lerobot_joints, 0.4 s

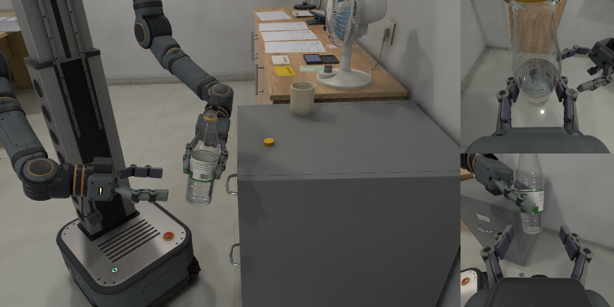R joints 5 7 62 92 -61 -113, 518 -84 85, 46 85 -27, 89 -46 8, 86. L joints 5 -4 66 78 -49 -88, 552 6 95, 56 -77 -31, -76 -63 18, 57. Torso joints 778. Camera 1086 -399 536, -63 58 -52, 69 72 -4
{"right_j1.pos": 4.8, "right_j2.pos": 7.3, "right_j3.pos": 62.4, "right_j4.pos": 91.9, "right_j5.pos": -61.3, "right_j6.pos": -112.7, "right_grip.pos": 81, "left_j1.pos": 5.0, "left_j2.pos": -4.4, "left_j3.pos": 66.5, "left_j4.pos": 77.5, "left_j5.pos": -49.2, "left_j6.pos": -88.3, "left_grip.pos": 54, "t1.pos": 777.8}

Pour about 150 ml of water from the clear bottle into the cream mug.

{"right_j1.pos": 6.5, "right_j2.pos": 7.1, "right_j3.pos": 57.9, "right_j4.pos": 94.9, "right_j5.pos": -64.0, "right_j6.pos": -118.9, "right_grip.pos": 81, "left_j1.pos": 6.2, "left_j2.pos": -5.8, "left_j3.pos": 65.0, "left_j4.pos": 76.0, "left_j5.pos": -48.9, "left_j6.pos": -89.2, "left_grip.pos": 45, "t1.pos": 777.8}
